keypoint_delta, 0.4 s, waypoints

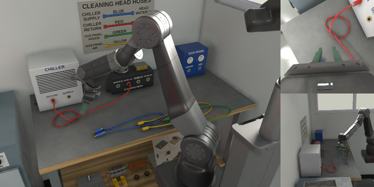R -265 696 935, -40 92 -1, -3 0 100, 34. Base. Camera 802, 0 54 84, 100 0 0

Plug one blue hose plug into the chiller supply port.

R564538482540503466492503453 B500500500
